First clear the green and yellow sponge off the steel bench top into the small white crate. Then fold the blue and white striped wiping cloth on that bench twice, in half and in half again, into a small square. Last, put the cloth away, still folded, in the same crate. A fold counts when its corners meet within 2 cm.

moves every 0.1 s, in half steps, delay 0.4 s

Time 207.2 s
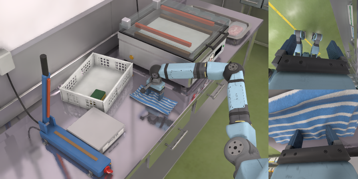C541 R530802580500600501419499559070e622732547 L491760359500600500485500599094e530757277

R495508504
R496508502501500503497
R496508502501500503490
R496508502500500500497
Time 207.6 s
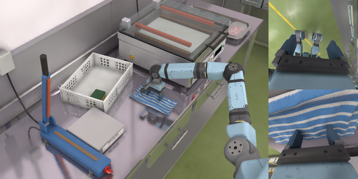C541 R530802580499600501419499559079e622732547 L491760359500600500485500599094e530757277

R497508501500500500506
hold
hold
hold
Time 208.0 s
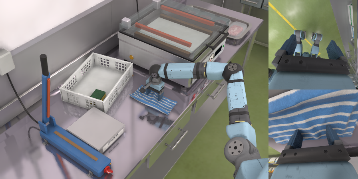C541 R530802581500600500419500559070e621732547 L491760359500600500485500599094e530757277

hold
R500498500
R500490500501500503497
R496482502
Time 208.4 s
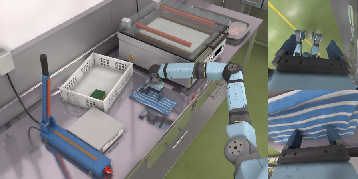C541 R529802581500600501419500559078e621732547 L491760359500600500485500599094e530757277

R492478505500500500493
R484482511500500500500
R474488517500500500495
R467492520
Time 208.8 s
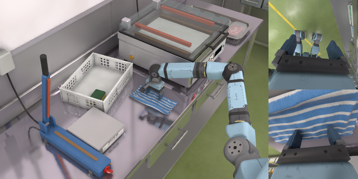C541 R529801581499600501419499559077e621732547 L491761359500600500485500599094e530757278

R464496521502500501495
R462500521501500503500
R463502522499500502495
R466506522
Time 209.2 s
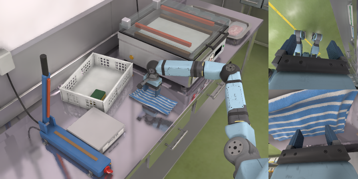C541 R525797584499600501419499559067e618734548 L491760359500600500485500599094e530757278

R471510518502500501497
R481514512
R490518506
R496520502
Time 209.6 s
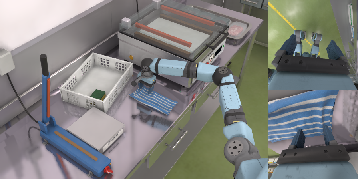C541 R517797589498600500419498559057e610740549 L491760359500600500485500599094e530757277

R499518502
R500512500
hold
hold
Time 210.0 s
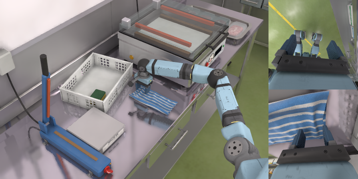C541 R513800591498600501419498559054e605744550 L491760359500600500485500599094e530757277

hold
hold
R500506500
hold
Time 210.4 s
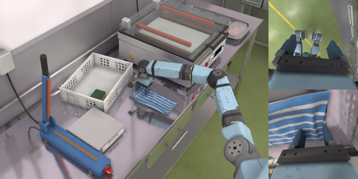C541 R513802591498600501419498559054e605744550 L491760359500600500485500599094e530757277

R500508500
hold
hold
hold
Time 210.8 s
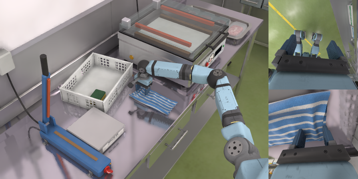C541 R513802591498600501419498559054e605744550 L491760359500600500485500599094e530757277

hold
R500508500500500500500
R500510500498500499500
hold
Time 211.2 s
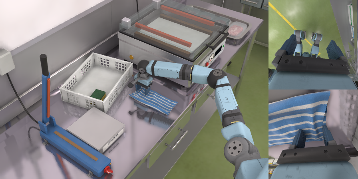C541 R513802591498600501419498559053e605744550 L491761359500600500485500599094e530757277

R500508500498500499500
R500508500498500499495
R503508499
R505508496500500500490
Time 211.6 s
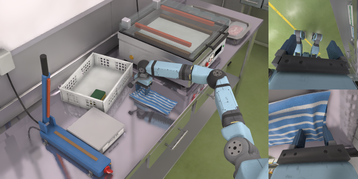C541 R513802591499600500419499559054e604744550 L491760359500600500485500599094e530757277

R505510496
R505508496500500500493
R505508496
R505510496498500499495
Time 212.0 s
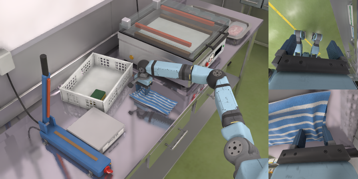C541 R513802591499600500420499559044e604745550 L491761359500600500485500599094e530757277

R505510496
R505508496500500500494
R507508497
R507510497498500499494
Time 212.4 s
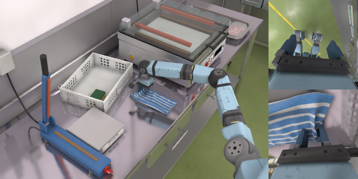C541 R515802590499600500420499559032e606743550 L491760359500600500485500599094e530757277

R506508494
R506508494500500500494
R505510496
R505510496498500499495
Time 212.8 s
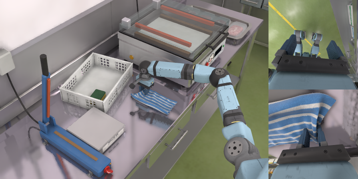C541 R516802589499600500420499559020e607742549 L491760359500600500485500599094e530757277

R505508496
R504508498498500499497
R504510498
R504508498501498498495
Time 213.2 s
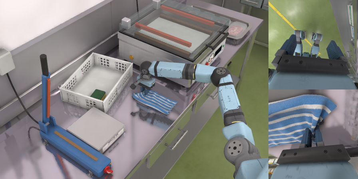C541 R517802588498600501420498559011e608741549 L491760359500600500485500599094e530757277

R504508498501498498495
R501510498498500499500
hold
R500508500
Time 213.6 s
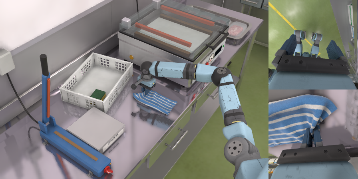C541 R518802587499600500420499559009e609740549 L491760359500600500485500599094e530757277

hold
hold
hold
R500504500
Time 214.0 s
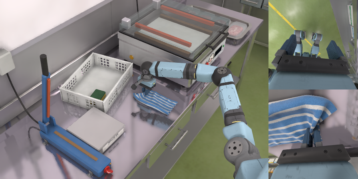C541 R518802587499600501419499559008e610740549 L491760359500600500485500599094e530757277

R501498498500500500500
R501492498
R504486498501500503500
R508480495502500504500
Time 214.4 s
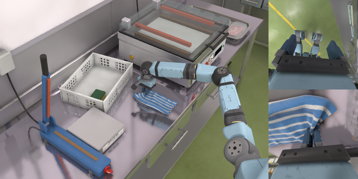C541 R518802587499600500419499559008e610740549 L491760359500600500485500599094e530757277

R510480494502500504500
R508486495502500504490
R505492496
hold
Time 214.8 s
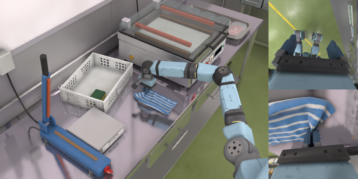C541 R519800587498600501419498559004e611739549 L491761359500600500485500599094e530757278

hold
hold
R500500500
hold
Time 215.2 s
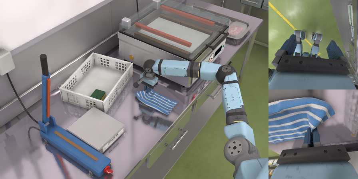C541 R520797586496600502419495559004e614736549 L491760359500600500485500599094e530757278

hold
R503494499504500505500
R507490497508500510500
R511484493510500515500
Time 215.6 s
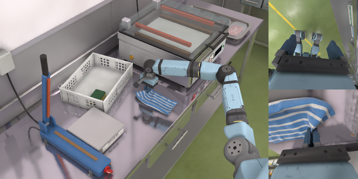C541 R520797586496600502419495559004e614736549 L491760359500600500485500599094e530757278

R512480491512500519500
R513482489516500521500
R515486490516500521500
R517486491516500521500
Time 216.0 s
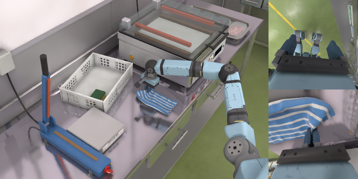C541 R521795585491599507420489559004e617734548 L491761359500600500485500599094e530757278

R518488490516500521500
R517488487516500521500
R516490489514500523500
R516494489514500523500
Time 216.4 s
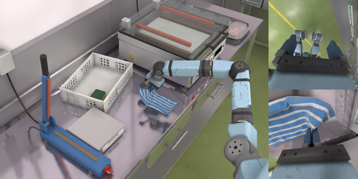C541 R524792583476595518423470556004e628728545 L491761359500600500485500599094e530757278

R517496487516500521500
R519498488517500522500
R519500488517500522500
R519502488516500521500
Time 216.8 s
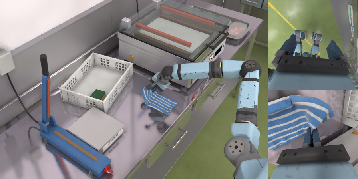C541 R528789581460587529430451552004e638724541 L491761359500600500485500599094e530757278

R517504487514500520500
R513504489511500516500
R509504493509500512500
R507504497505500508500
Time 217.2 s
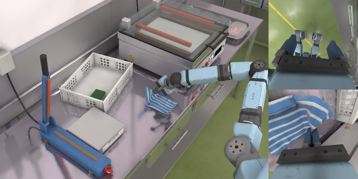C541 R532789578446575539440434544004e647721537 L491761359500600500485500599094e530757278

hold
R500500500
hold
hold
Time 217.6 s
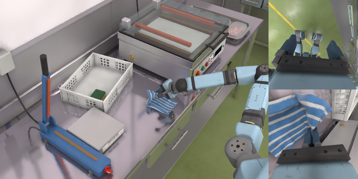C541 R535790576438565545448424538004e655725535 L491761359500600500485500599094e530757277

hold
hold
hold
hold
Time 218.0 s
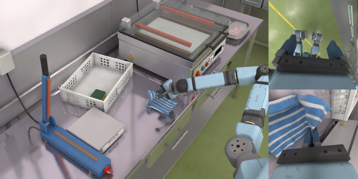C541 R535790576438564545448423538004e656725535 L491761359500600500485500599094e530757278

hold
hold
R504502498
R510504494
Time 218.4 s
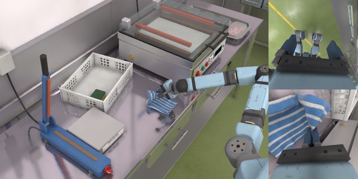C541 R535790576438564545448424538004e656725535 L491761359500600500485500599094e530757278

R510504494501500498500
R509504493
R509504493
R509504496498500499500
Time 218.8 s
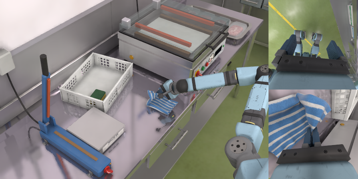C541 R536790575438564545448424538004e656726535 L491761359500600500485500599094e530757278

R509506496
R508506495
R508506495
R508508495499500497500
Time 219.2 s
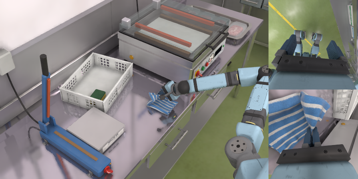C541 R538791574439565545448424538004e658725534 L491761359500600500485500599094e530757278

R508508495498500496500
R507508497498500496500
R507508497498500496500
R507510497498500496500
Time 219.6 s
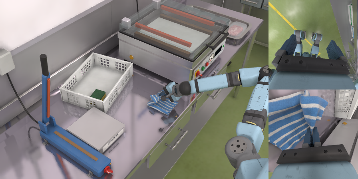C541 R540792573439566545447425539004e659725533 L491761359500600500485500599094e530757278

R505510496
R505510496498500496500
R505510496
R504508498498500499500
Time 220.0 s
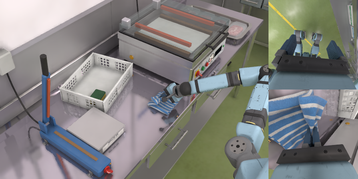C541 R541794572441568543445427540004e658723533 L491761359500600500485500599094e530757278

R503506499498500499500
hold
hold
hold
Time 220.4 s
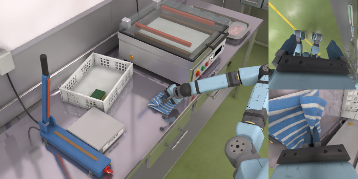C541 R542797571443570542443429541004e658722533 L491761359500600500485500599094e530757278

R497498501500500500514
R496496502500500500518
R496494502e502504501
R496494502
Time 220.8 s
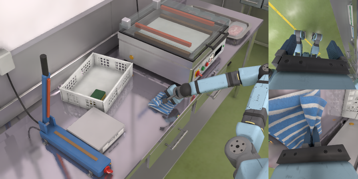C541 R543797571443571542443429542004e658722533 L491761359500600500485500599094e530757277

R500494500
R504496498
R511498490
R517498487500500500505
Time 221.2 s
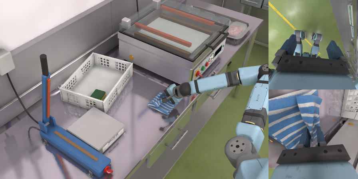C541 R542796572443571542443429542022e657722533 L491760359500600500485500599094e530757277

R523496486
R525494482
R526494480
R526494480500500500497
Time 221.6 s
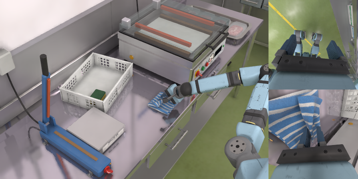C541 R543795570443571542443429542022e658721532 L491761359500600500485500599094e530757277

R526494480
R527492479
R526490480
R523490481e524494479
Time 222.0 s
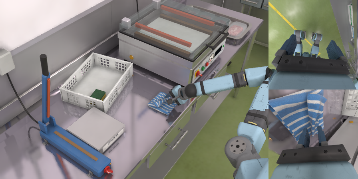C541 R549794566443571542443429542027e663720529 L491761359500600500485500599094e530757278

R513494489
hold
hold
hold
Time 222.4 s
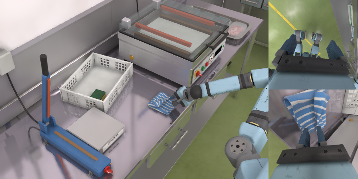C541 R555792562443571542443429542024e669717524 L491761359500600500485500599094e530757278

R499492502496500495503
R492484505491500488495
R484476507488500481500
R479474508484500476489
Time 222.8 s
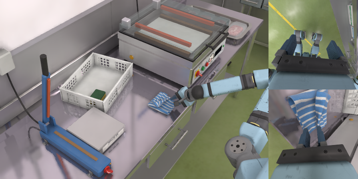C541 R556792561443571542443429542024e671717522 L491761359500600500485500599094e530757277

R477480512482500475500
R473490514481500477497
R469498517481500477500
R468500518480500474497
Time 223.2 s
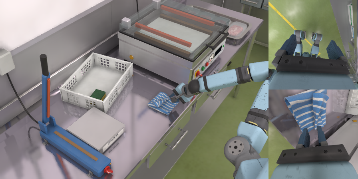C541 R554788562452579537436439547017e663706521 L491761359500600500485500599094e530757277

R467500520480500474500
R464500521482502475500
R466502522484502476500
R469506521484500479497
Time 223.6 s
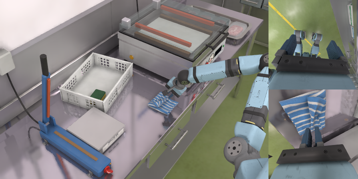C541 R547786566468592524426460554010e651702526 L491760359500600500485500599094e530757277

R470516519486500480500
R470524519488500481500
R476524516489500487500
R484520511492500490500
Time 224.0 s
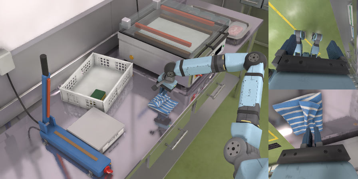C541 R540786570486598511421483559004e637706534 L491761359500600500485500599094e530757277

R492510505
hold
R500500500500500500500
R500500500
